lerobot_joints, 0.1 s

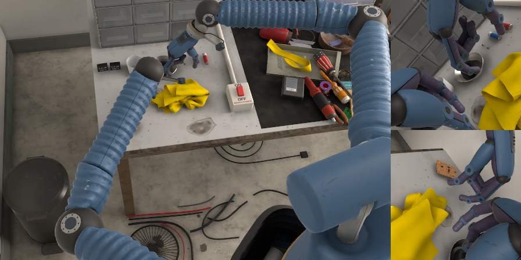R joints 96 69 -92 101 105 -57 -32, 723 -421 79, -3 -5 -100, 53 85 -6, 48, tips 15 -2 143, 15 88 142, 7 34 81, -8 31 70. L joints 87 5 -80 84 59 -65 32, 753 -291 80, 0 0 -100, -67 75 0, 16, tips 16 -19 145, 15 -63 143, 6 -36 80, -9 -31 70. Torso joints 234. Camera 142 472 1370, 27 -47 -84, -82 -57 5
{"right_j1.pos": 96.3, "right_j2.pos": 69.2, "right_j3.pos": -91.7, "right_j4.pos": 101.4, "right_j5.pos": 104.8, "right_j6.pos": -56.5, "right_j7.pos": -31.5, "right_grip.pos": 42, "right_thumb_x.pos": 15.2, "right_thumb_y.pos": -2.3, "right_thumb_z.pos": 142.8, "right_index_x.pos": 14.8, "right_index_y.pos": 87.9, "right_index_z.pos": 142.2, "right_middle_x.pos": 6.6, "right_middle_y.pos": 34.0, "right_middle_z.pos": 80.6, "right_ring_x.pos": -8.5, "right_ring_y.pos": 31.2, "right_ring_z.pos": 70.3, "left_j1.pos": 86.8, "left_j2.pos": 4.7, "left_j3.pos": -80.2, "left_j4.pos": 83.6, "left_j5.pos": 58.5, "left_j6.pos": -64.8, "left_j7.pos": 32.0, "left_grip.pos": 13, "left_thumb_x.pos": 16.0, "left_thumb_y.pos": -18.5, "left_thumb_z.pos": 144.6, "left_index_x.pos": 15.4, "left_index_y.pos": -62.7, "left_index_z.pos": 142.6, "left_middle_x.pos": 6.1, "left_middle_y.pos": -35.6, "left_middle_z.pos": 80.0, "left_ring_x.pos": -8.7, "left_ring_y.pos": -31.4, "left_ring_z.pos": 70.3, "t1.pos": 233.7}

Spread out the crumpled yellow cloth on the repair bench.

{"right_j1.pos": 96.3, "right_j2.pos": 69.3, "right_j3.pos": -91.7, "right_j4.pos": 101.4, "right_j5.pos": 104.8, "right_j6.pos": -56.5, "right_j7.pos": -31.5, "right_grip.pos": 36, "right_thumb_x.pos": 15.2, "right_thumb_y.pos": -1.4, "right_thumb_z.pos": 142.8, "right_index_x.pos": 14.8, "right_index_y.pos": 76.9, "right_index_z.pos": 142.2, "right_middle_x.pos": 7.0, "right_middle_y.pos": 34.5, "right_middle_z.pos": 80.9, "right_ring_x.pos": -8.7, "right_ring_y.pos": 31.8, "right_ring_z.pos": 70.6, "left_j1.pos": 86.8, "left_j2.pos": 4.7, "left_j3.pos": -80.2, "left_j4.pos": 83.6, "left_j5.pos": 58.5, "left_j6.pos": -64.8, "left_j7.pos": 32.0, "left_grip.pos": 11, "left_thumb_x.pos": 14.5, "left_thumb_y.pos": -20.5, "left_thumb_z.pos": 144.6, "left_index_x.pos": 15.3, "left_index_y.pos": -62.7, "left_index_z.pos": 142.6, "left_middle_x.pos": 6.2, "left_middle_y.pos": -34.8, "left_middle_z.pos": 80.3, "left_ring_x.pos": -8.7, "left_ring_y.pos": -31.4, "left_ring_z.pos": 70.6, "t1.pos": 233.7}
